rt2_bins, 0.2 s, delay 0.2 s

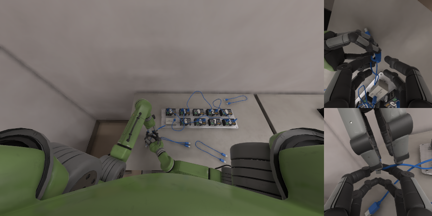R 317 94 74, 79 53 -32, 43 -84 -34, 8, tips 18 -11 145, 18 13 145, -18 4 145, -18 -5 145. L 346 76 106, -14 -9 -99, 84 52 -16, 26, tips 19 22 147, 18 -21 145, -18 -21 146, -18 21 147. Base. Head 0 60. Camera 98 0 839, 50 0 -87, 0 -100 0

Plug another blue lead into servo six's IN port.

0 128 128 128 128 128 128 255 128 128 128 128 128 128 128 128 128 128 128 128 128 128 128 128 128 128 214 128 124 128 128 132 128 128 131 128 128 124 128 128 128 128 128 128
